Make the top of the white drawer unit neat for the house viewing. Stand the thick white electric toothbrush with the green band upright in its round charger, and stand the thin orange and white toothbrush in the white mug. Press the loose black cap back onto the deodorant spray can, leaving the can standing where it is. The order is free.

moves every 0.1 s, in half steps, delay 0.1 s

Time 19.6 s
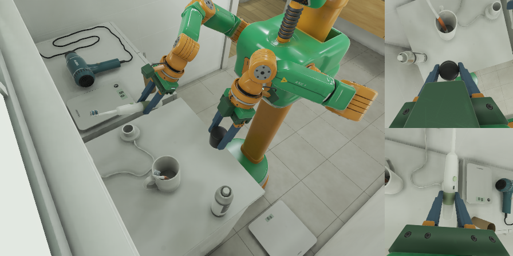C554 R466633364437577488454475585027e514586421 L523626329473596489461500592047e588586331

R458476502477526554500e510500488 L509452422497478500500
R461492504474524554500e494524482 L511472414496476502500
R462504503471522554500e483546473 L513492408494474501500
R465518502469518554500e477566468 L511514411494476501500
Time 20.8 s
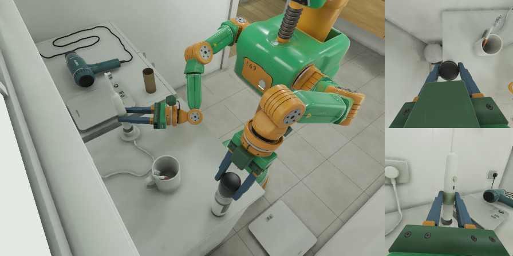C554 R449642364400494495495502600027e512616407 L527626297477595480437501577047e584589330

hold
R500500503
hold
hold
L502498507
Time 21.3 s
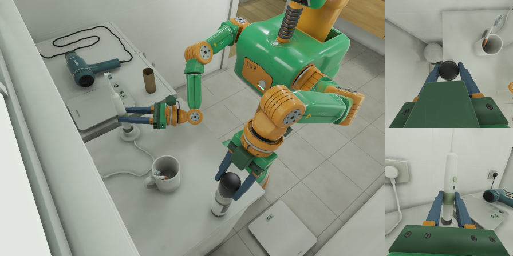C554 R449643364400495495495502600027e512616407 L527626297477595480437501577047e584589330

hold
hold
hold
R500504503500500503500 L502508501
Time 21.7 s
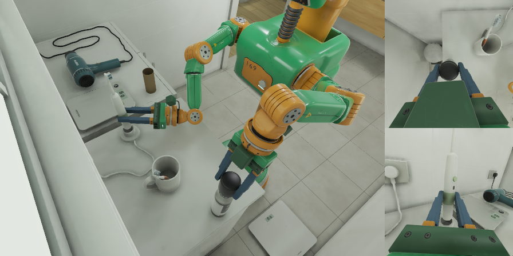C554 R449643364400495495495502600027e512616407 L527626297477595480437501577047e584589330

R502510501501500506500 L498518499
R502516501501500506500e504534498 L498530499
R500524503e503534500 L497538500501500498500
R502526504e505532497 L499538502
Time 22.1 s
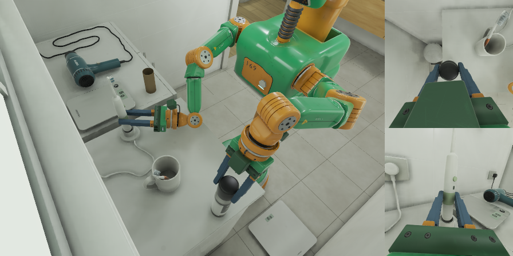C554 R449646364400492496495501600027e513620406 L526631296477595480436501577047e585591329

R503526503 L499532504
R503520503 L501526506
R500512503500500500500 L502520504
R499506502 L500516503
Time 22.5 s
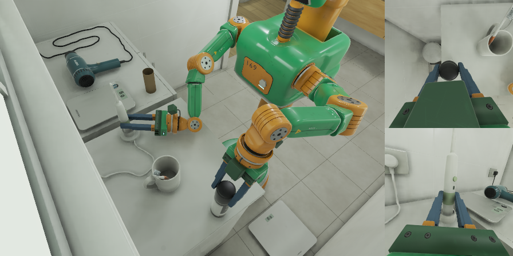C554 R449651364400491495495501600027e514626406 L526637297477595480436501577047e586593326

L500516500
R498504499 L500514500
L500512500
L498506499
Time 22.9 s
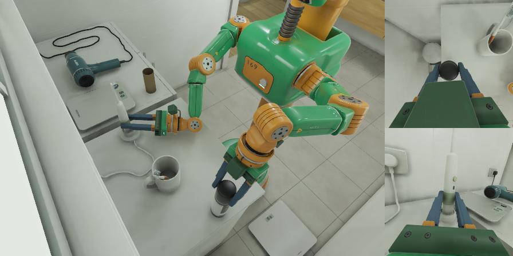C554 R449651364400491496496501600027e515627406 L526637297477595480437501577047e587593326

L498498499
L499492502
R499504502 L497488503
hold
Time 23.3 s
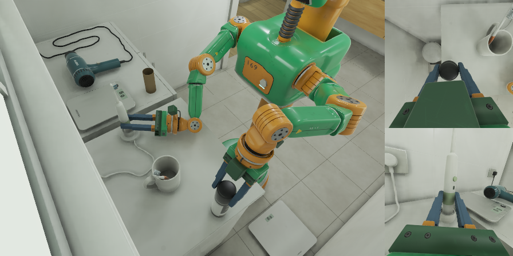C554 R449651364400491496496500600027e515627406 L526636296477595481436501577047e585593327

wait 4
L499498502
hold
R499504502
L499500502
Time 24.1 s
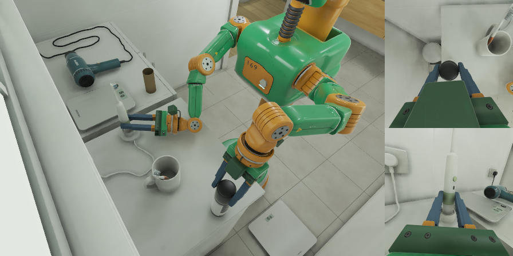C554 R449651364400491496496501600027e515627406 L526636296477595480436501577047e585593327

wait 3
L500502503
L500506503
L500508503
L500508503
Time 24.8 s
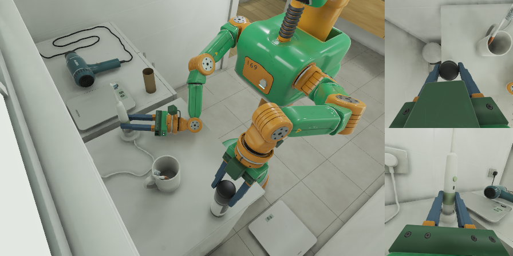C554 R449651364400491496496501600027e515627406 L526636296477595480436501577047e585593327

hold
L499502502
hold
hold
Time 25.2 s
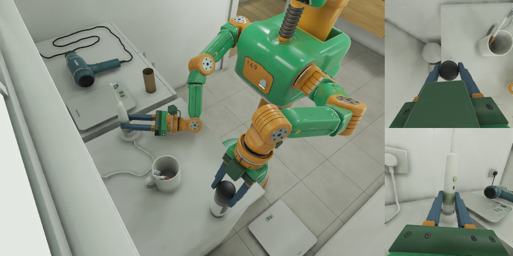C554 R449651364401491496496501600027e515627406 L526637296477595481436501577047e585594327

R499504502500500500525 L499502502500500500521
hold
hold
R502498504498500499500 L503498505
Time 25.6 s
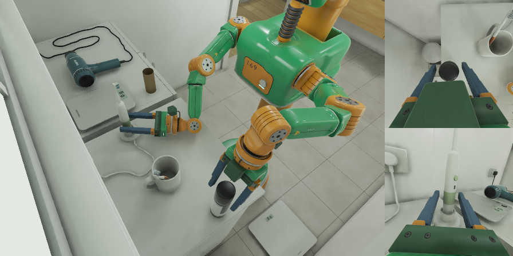C554 R449652363400491496496501600052e515628406 L525638296477595481436500577068e585594326

hold
R503498505
R505498504 L500498503
R512496504 L500488503
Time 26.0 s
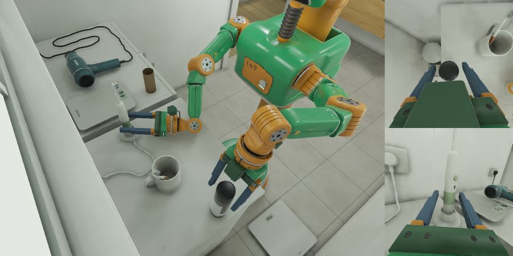C554 R449651363400492496496501600052e515627406 L525637296477595481436501577068e586594326

R525492505 L503474505
R543488507501500496500 L508454506
R556486510500500487500 L511438509
R553486517501502470500 L519434518e490472525
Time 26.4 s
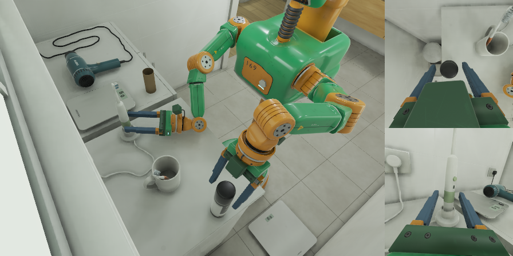C554 R454650364400493495495501600052e514623406 L526632296477595481436500577068e585591328

R542488524503502456500 L524436527
R536488529501502444500 L523450529
R533490532502502437500 L517468527
R532494531503500436500 L510486516498498499500
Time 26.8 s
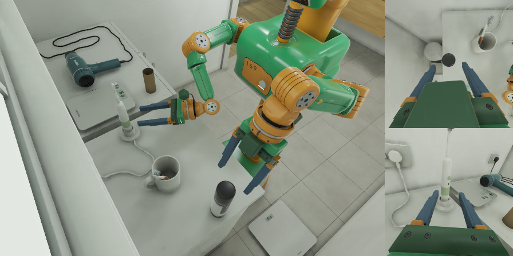C554 R464648368403524496496501600052e509609412 L530618301477595481436500577068e585586332

R530498527502500440500
R524500522501500454500 L500502503500500500500
R517502517501500470500
R510502510501500486500
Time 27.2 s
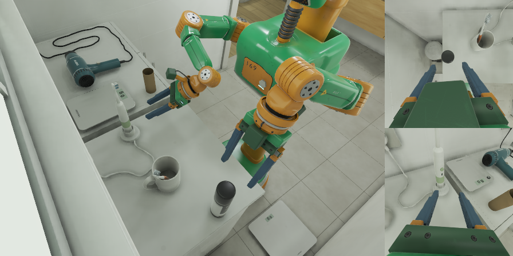C554 R471647374423564496495501600052e503600424 L531617302477595480436501577068e586585332

hold
hold
hold
hold
hold
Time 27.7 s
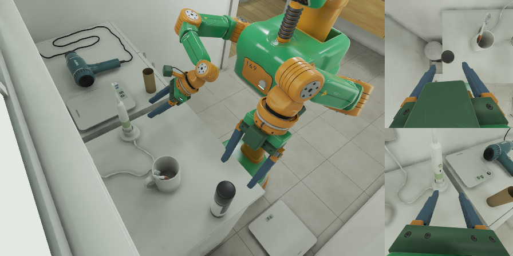C554 R472647374426567496495501600052e503600424 L531617302477595480436501577068e586585332

R497500503 L503500505
hold
hold
hold
hold
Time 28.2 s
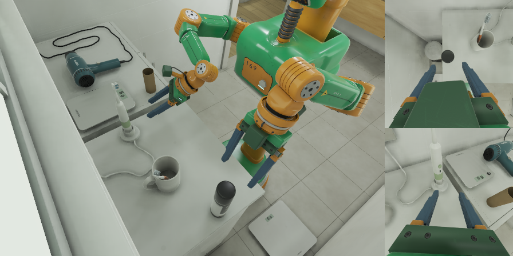C554 R471647374426567496495501600052e503600424 L532617302477595480436501577068e587585332

hold
hold
hold
hold
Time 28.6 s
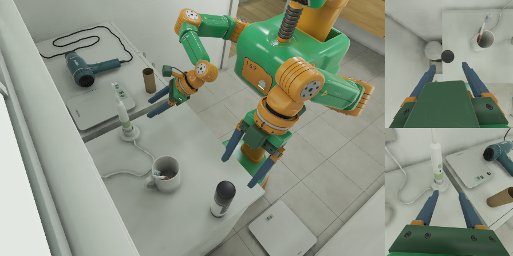C554 R471647374426567496495501600052e503600424 L532617302477595480436501577068e587585332

hold
hold
hold
hold
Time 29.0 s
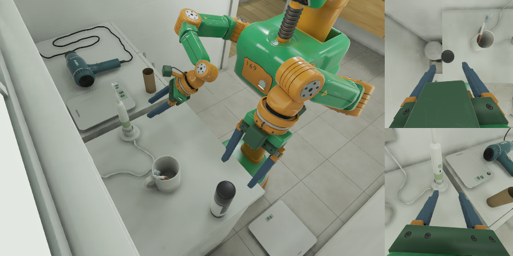C554 R471647374426567496495501600052e503600424 L532617302477595480436501577068e587585332

done
